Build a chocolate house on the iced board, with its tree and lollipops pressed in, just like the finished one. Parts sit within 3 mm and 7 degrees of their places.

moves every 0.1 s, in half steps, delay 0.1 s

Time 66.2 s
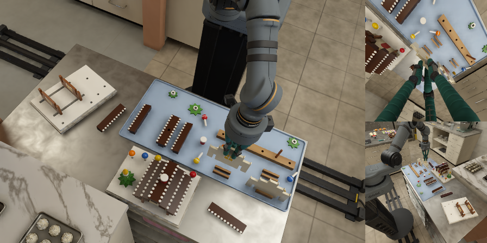C559 R556707348500600500542500591015e553605400

R500496500
hold
hold
hold
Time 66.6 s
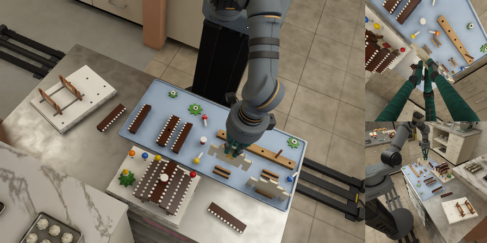C559 R557705348499600500542500591015e554605401

hold
B500499500
B500494500
B500484500
B500471500
B499460500
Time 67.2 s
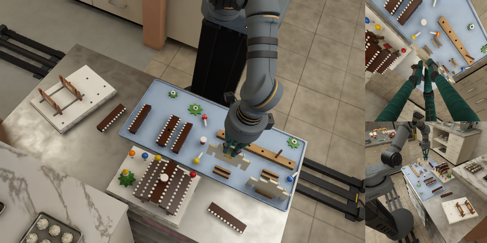C559 R555706349499600500541500591015e551605402

B499451500
B499444500
B499439500
B499435500
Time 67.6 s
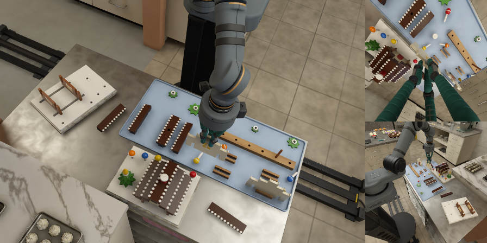C559 R533705359499600500542500591015e526605413

B499434500
B499436499
B499440499
B499445500
